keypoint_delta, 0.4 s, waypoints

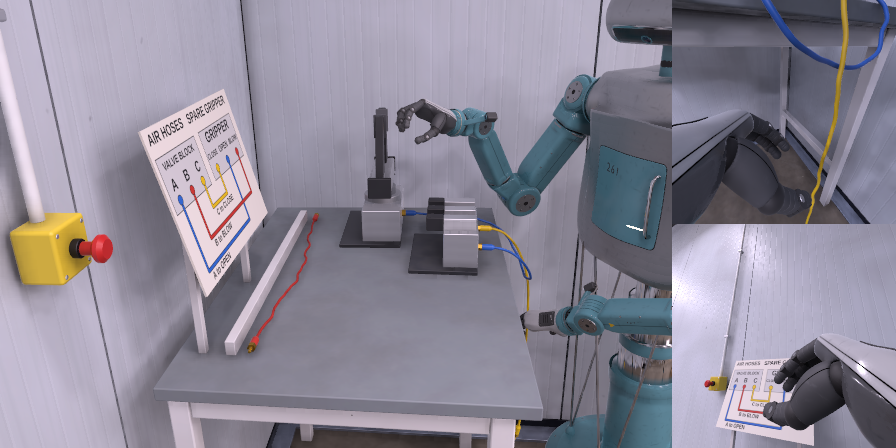R 154 308 1341, -55 34 -76, -67 -73 16, 26, tips 15 26 125, 21 67 126, 4 67 125. L 466 831 1348, 18 74 65, 96 1 -28, 56, tips 15 -11 124, 21 -82 125, 4 -82 125. Base. Camera 1520, -2 36 93, 100 5 0

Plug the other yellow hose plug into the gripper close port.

R500501501498495499504501498t500500500 L507520519491487522487489508t500500500i500500500 B500500500
